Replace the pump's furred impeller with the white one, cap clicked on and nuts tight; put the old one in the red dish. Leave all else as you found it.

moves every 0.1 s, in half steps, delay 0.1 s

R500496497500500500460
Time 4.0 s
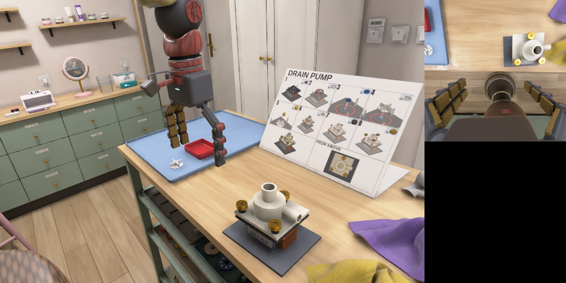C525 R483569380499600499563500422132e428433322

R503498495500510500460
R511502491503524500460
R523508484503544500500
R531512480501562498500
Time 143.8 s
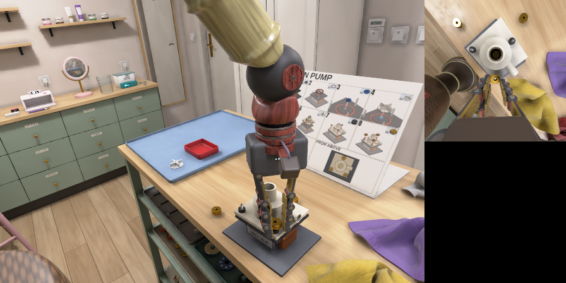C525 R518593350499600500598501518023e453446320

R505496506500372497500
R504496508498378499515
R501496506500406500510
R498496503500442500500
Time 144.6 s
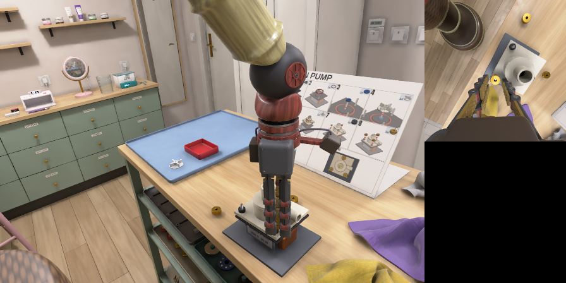C525 R520593352500600500534500594033e454447321

hold
hold
hold
R494496498500550500500
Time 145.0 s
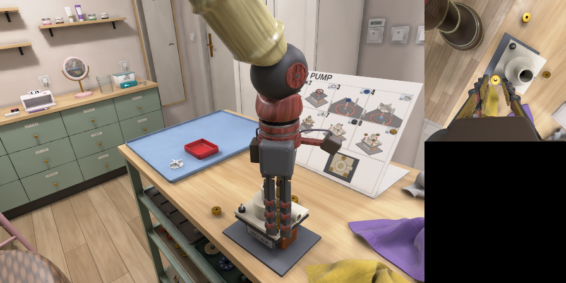C525 R520593352500600500534500594033e455447320

R490496498502598501500
R490498498502624501500
R491498496502626501500
R493498495500626500500
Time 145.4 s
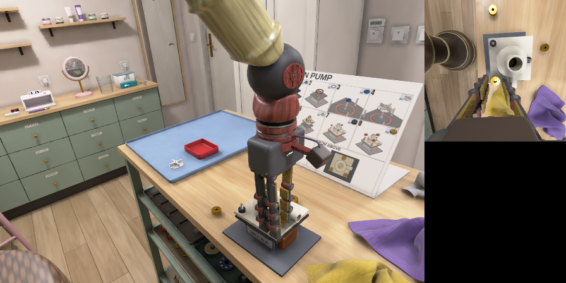C525 R519593352500600500577500563032e454447320

R493496495500622500500
R494496498500602500500
R493496500502580501478
R496498499502558501500
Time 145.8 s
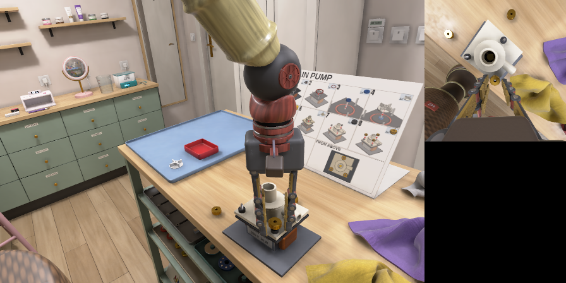C525 R518593351500600500599500486032e453446320

R498498499500534500500
R501496498500474500500
R503496500500416500500
R504496498500382500500
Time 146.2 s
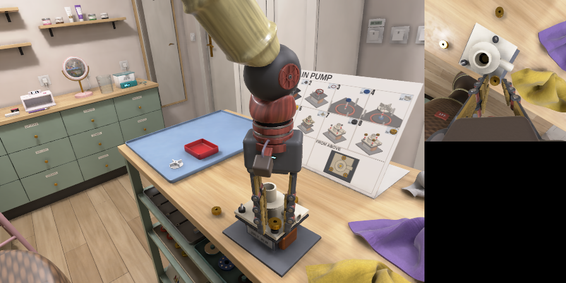C525 R518593351500600500597500475032e453446320

R506498499498374499500
R504498501498374499500
R503498502498380499500
R502498501501408498500
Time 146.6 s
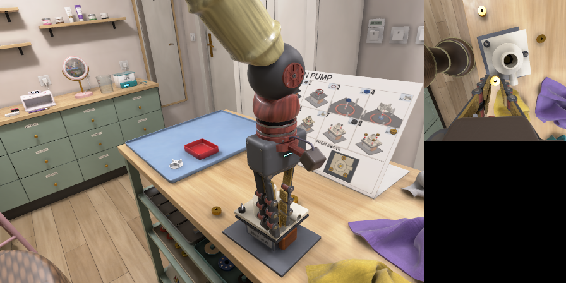C525 R519593352500600500581500558023e454447320

R500498500501440498500
R498494499500472500500
R498492499
Re513488509
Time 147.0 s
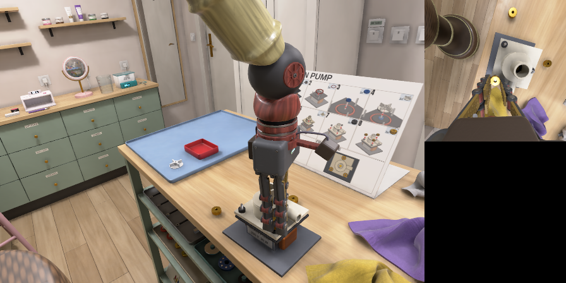C525 R519593352500600500555500584022e454447320

hold
hold
R498496499
hold
R498492499
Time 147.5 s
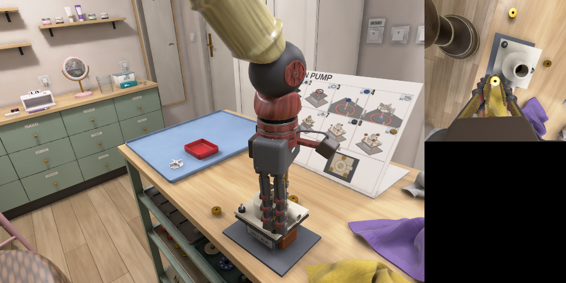C525 R519592352500600500555500584022e455446321

R498484499
R498482499
R497486498
hold
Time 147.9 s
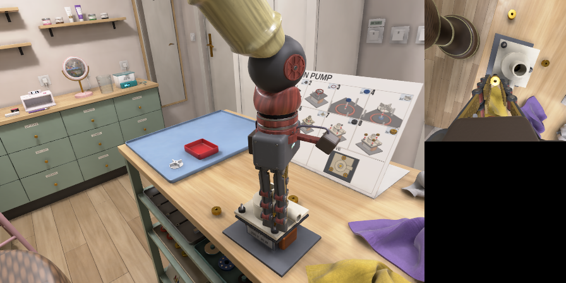C525 R519590352500600500555500584022e453445320

hold
hold
R505480503500504500500
R514462512501512498500
R533454530501530498500
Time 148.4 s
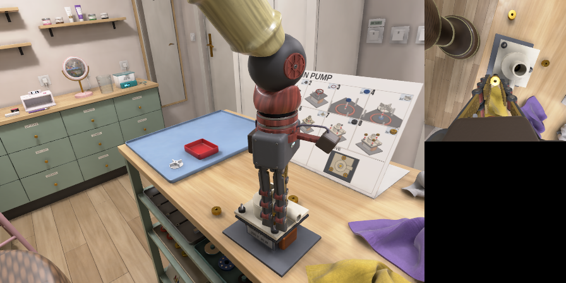C525 R520589352499600500555500583022e453444320

R548464546500546500500
R563478556500554500500
R565494560502556501500
R565510558503558500500
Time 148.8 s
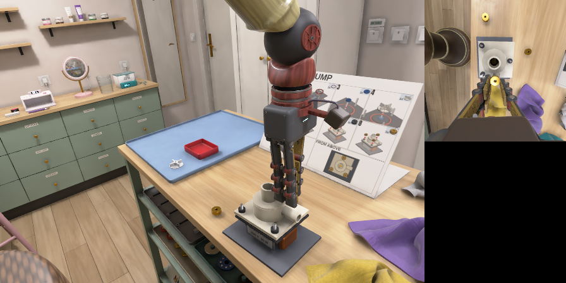C525 R529582360500600500576500565022e456446323

R561522555503558500500
R558540553501554498500
R553556549501548498500
R543578540501540498500
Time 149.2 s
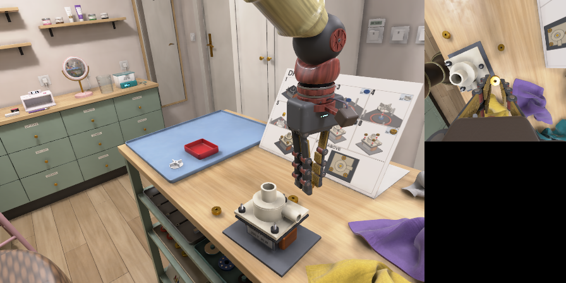C525 R542587372499600500595501530022e467455331

R534588529502530497500
R519588515501518498500
R508576506502510497500
R500554500
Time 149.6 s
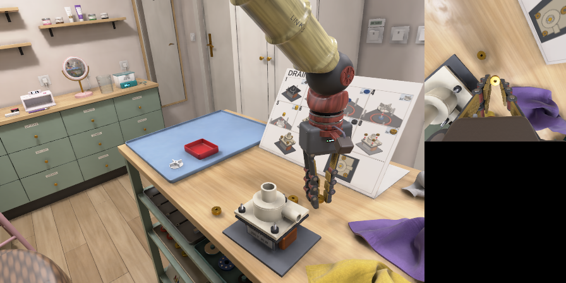C525 R550604379499600499600501508022e477469338

R498532499
hold
R498502499
hold
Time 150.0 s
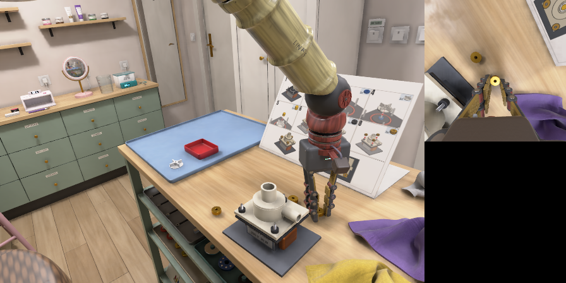C525 R550613379500600500600500506022e480474339

hold
hold
R498498499500500500514
R498498499500500500511
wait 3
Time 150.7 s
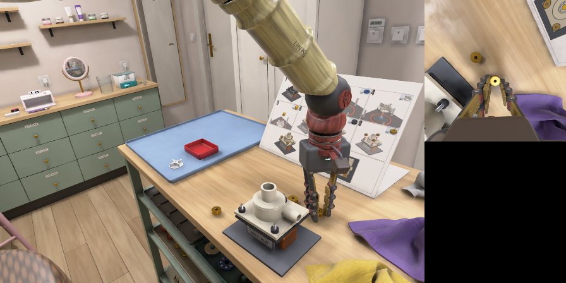C525 R550613379500600500600500506023e480474339

hold
R497494498
hold
hold
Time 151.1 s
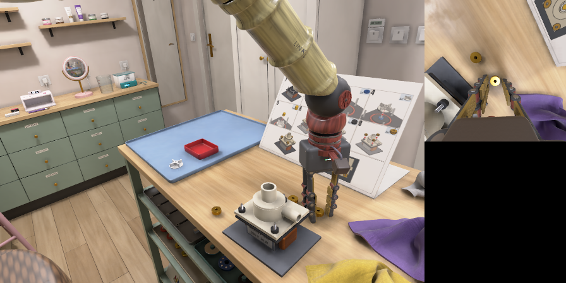C525 R550613379500600500600500506033e480474339

hold
R498480499500500500513
R497456498500502500500
R491428496500506500500
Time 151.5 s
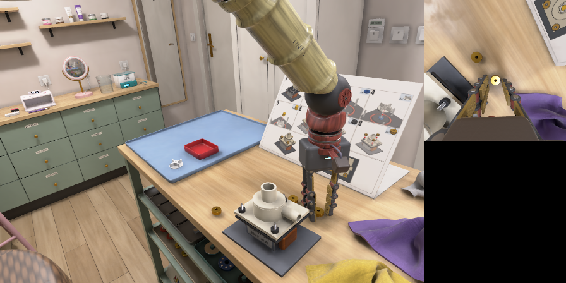C525 R550612379500600500600500506033e480473339

R481412492500512500500
R474404489500522500500
R463406486500530500500
R454416482499536502500
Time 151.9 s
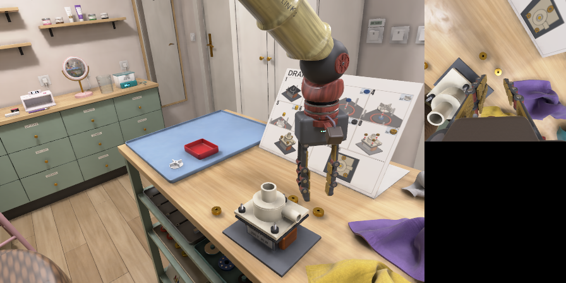C525 R546594378501600500600499495045e473463336

R448426480500542503500
R442436479500548503500
R436444477500554503500
R431456473499556502500
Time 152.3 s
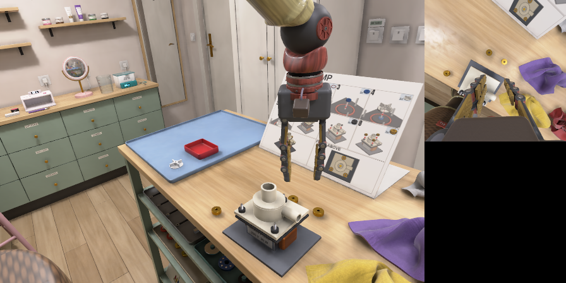C525 R536580374501600501594499465046e461451330

R431466473499558502500
R435480474500554503500
R443492477500548503500
R458508483500534503500
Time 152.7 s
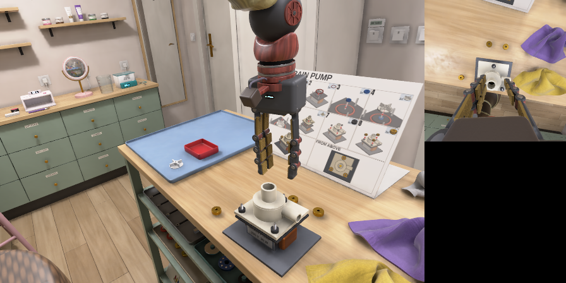C525 R524574370501600500576499436046e450443325

R477518491499518502500
R492514497499508502500
hold
hold
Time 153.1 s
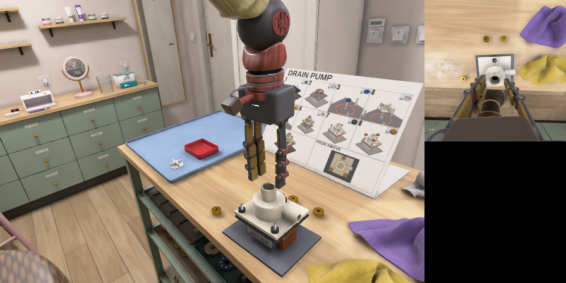C525 R518577368500600500564500423046e448442324

R498496496
hold
hold
hold
